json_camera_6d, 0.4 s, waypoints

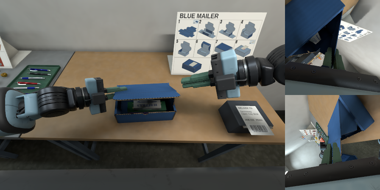R 132 -37 355, -81 12 58, 42 81 41, 5. L -70 -14 434, 86 -16 49, -1 -95 -30, 7. Base. Head -1 52. Camera 1316, 0 -61 -79
{"right": {"position": [0.132, -0.037, 0.355], "rotation": [0.423, -0.575, 0.700, 0.416, 0.810, 0.414], "gripper": 0.005}, "left": {"position": [-0.070, -0.014, 0.434], "rotation": [-0.515, -0.253, 0.819, -0.010, -0.953, -0.301], "gripper": 0.007}, "base": [0.000, 0.000, 0.000], "head": [-0.013, 0.911]}

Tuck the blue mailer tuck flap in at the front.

{"right": {"position": [0.103, -0.050, 0.337], "rotation": [0.236, -0.845, 0.479, 0.797, 0.451, 0.402], "gripper": 0.001}, "left": {"position": [-0.071, -0.014, 0.435], "rotation": [-0.514, -0.253, 0.820, -0.014, -0.953, -0.303], "gripper": 0.005}, "base": [0.000, 0.000, 0.000], "head": [-0.013, 0.911]}
